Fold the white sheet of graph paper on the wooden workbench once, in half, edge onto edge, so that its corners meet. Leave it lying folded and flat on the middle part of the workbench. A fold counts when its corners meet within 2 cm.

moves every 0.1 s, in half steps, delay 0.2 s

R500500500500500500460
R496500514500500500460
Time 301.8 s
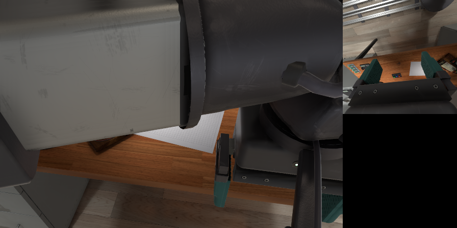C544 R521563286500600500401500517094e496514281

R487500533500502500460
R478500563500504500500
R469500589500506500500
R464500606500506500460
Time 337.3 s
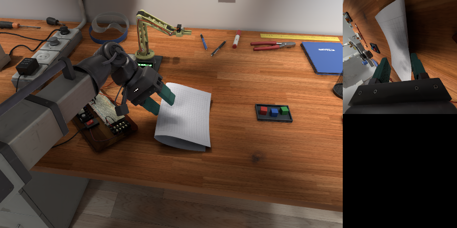C544 R489618384570570488430571502050e445584367

R500500500418418513540
R500500500416420514540
R500500500416420513540
R501500502416418513533
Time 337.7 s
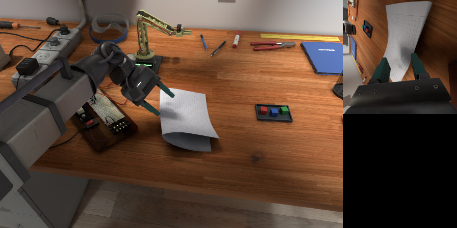C544 R489618384571570488442547434060e445584367

R500500500422424512500
R499500498448448508500
hold
R500500500
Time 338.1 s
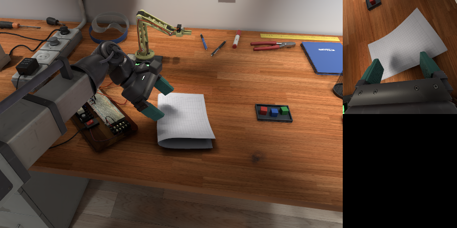C544 R489618384571569488481501402093e445584368

hold
hold
hold
hold
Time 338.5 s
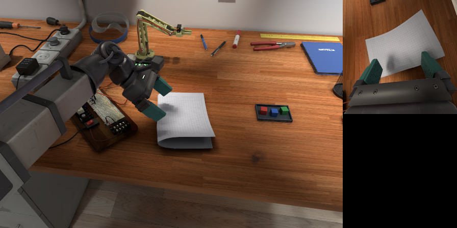C544 R489618384571569488483500401093e445584368

hold
hold
hold
R499506498500488506500
R497512497501478510500
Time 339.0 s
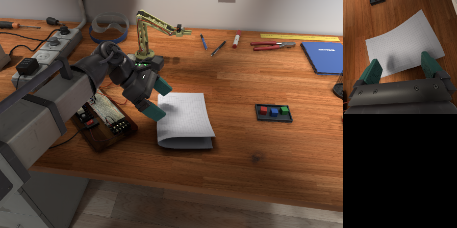C544 R489618384571569488483500401093e445584368

R494514494502470512500
R492516494502472514500
R491520490502482518500
R493524490499492523500
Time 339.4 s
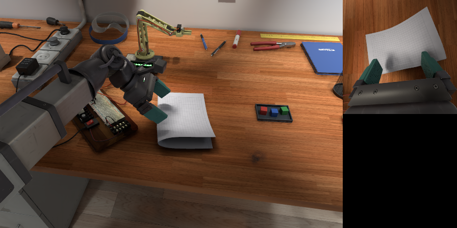C544 R489620384568574498498500400093e445584361

R494530494499498530500
R497532497498500534500
R499532498499500538500
R500528500497500539500
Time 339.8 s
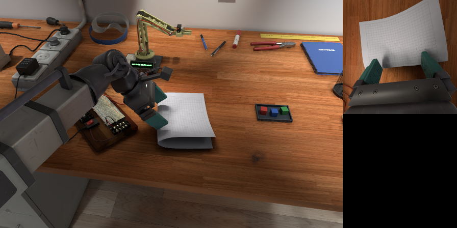C544 R487625382555584502503500400093e450584359

R500526500497500539500
R500522500497500539500
R500518500499500538500
R500514500499500538500
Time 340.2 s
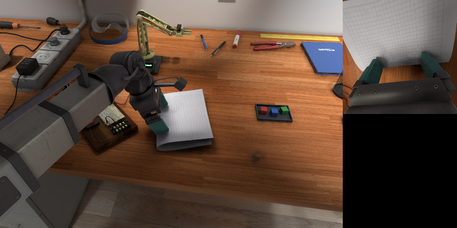C544 R487630382532595501503500400093e460584361

R500508500499500538500
R500504500498500534500
R501502502499500509500
R500498500500500479500
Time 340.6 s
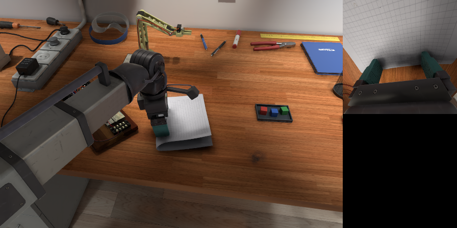C544 R487632382508600501504500400093e470584362

R499492498503500461500
R500486500503500457500
R500480500503500455500
R498476501501500456500
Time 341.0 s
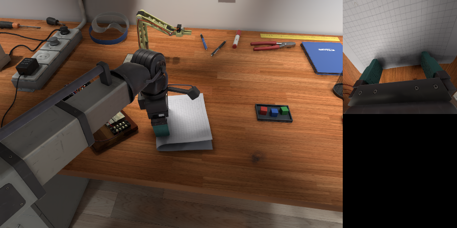C544 R487632382519598501504500400093e462584361

R494470500501500456500
R489466499503500457500
R485462498503500457500
R485460498502500460500
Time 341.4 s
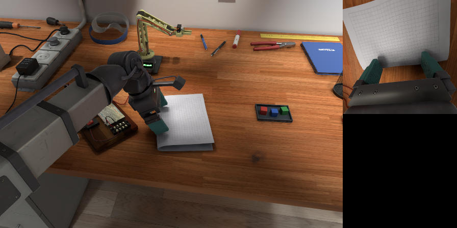C544 R487627382547588502504500400093e450584359

R490472501502500472500
R496486501500500487500
hold
hold
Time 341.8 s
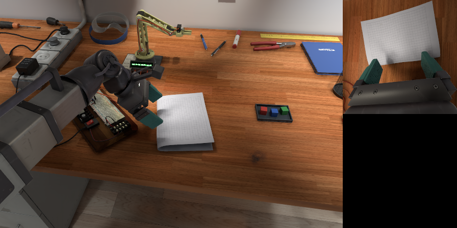C544 R484621382565576503504501400093e442584358

hold
R502500479
R506500452
R510500417
R512502396501500502500
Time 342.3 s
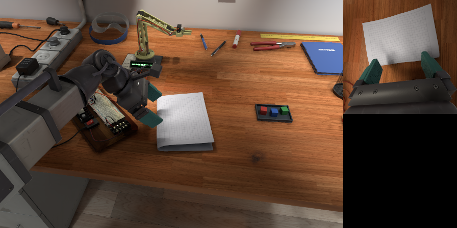C544 R484621380565576502504500400093e442584354

R512506383499500504500
R512508383498500507500
R510510403499502509500
R507510429499502511500
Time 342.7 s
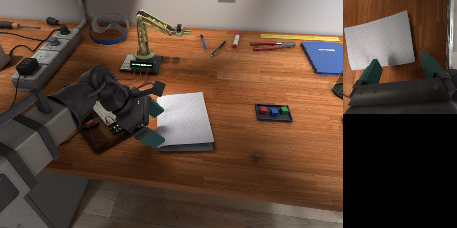C544 R487621360564577503504500400093e443584335

R503520463500500519500
R502528485497500530500
R500532500497500537500
R501530502497500539500
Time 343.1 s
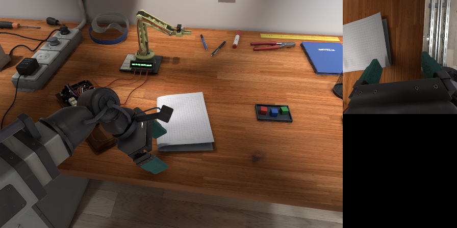C544 R487624347556583503504501400093e446584326

R500526500499500538500
R500524500498500540500
R500518500497500539500
R500514500497500539500
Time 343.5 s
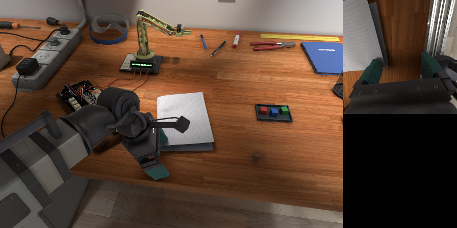C544 R488630348533594502504500400093e456584328

R500510500497500539500
R502506499498500534500
R503502501499500509500
R500496500500502481500
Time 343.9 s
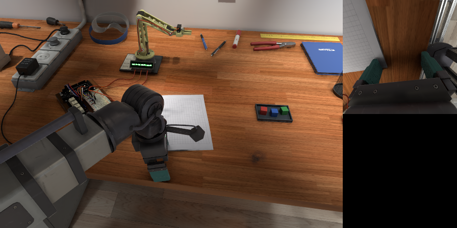C544 R488632348508600500504500400093e467584330

R497492499503502461500
R499486498503500457500
R500480500501500456500
R499476503501500456500
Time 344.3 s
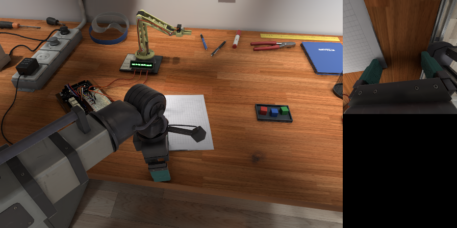C544 R488632347520598501503500400093e459584329

R494472500501500458500
R489466499503500457500
R485462498503500457500
R485460500502500460500
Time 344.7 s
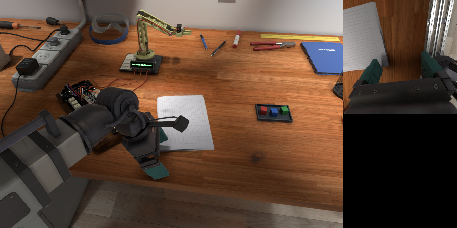C544 R487627347547588501503500400093e447584327

R489472499502500472500
R496486501
hold
hold
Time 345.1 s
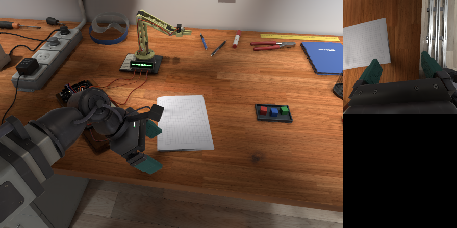C544 R485621347565576502503500400093e439584325

hold
R500500521498498501500
R500500546
R500500582
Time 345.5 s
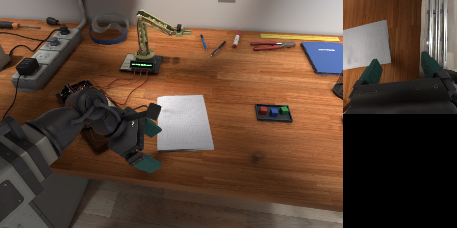C544 R485621348566575502503500400093e439584326

R499500605
R499500618
R499502620
R499502618501498502500
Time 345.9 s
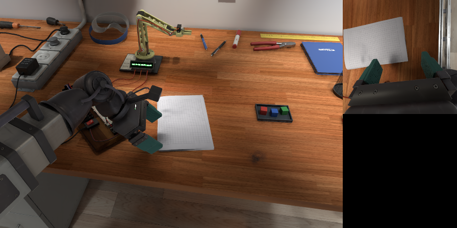C544 R485621367566575502504499400093e441584344

R499504620
R500504620501498504500
R501504617501500504500
R499506618500500506500
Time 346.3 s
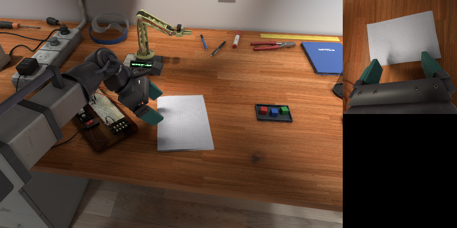C544 R485621390565576502504499400093e443584366

R500508615500500506500
R499508597500500506500
R499508571500500508500
R499518538502498518500
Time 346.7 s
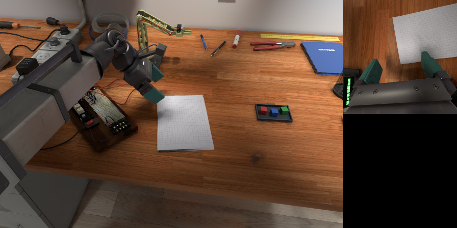C544 R485622412561579502504499400093e446584387

R500528515501498529500
R501532502499500536500
R500530500497500539500
R500526500497500539500
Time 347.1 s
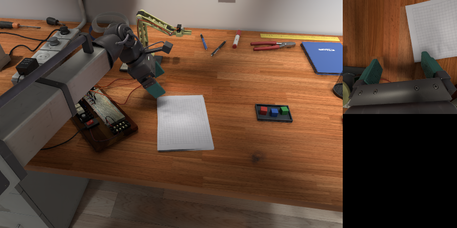C544 R485627417548588502504500400093e452584393

R501522497499500538500
R500518500500500540500
R500514500498500540500
R500510500497500539500
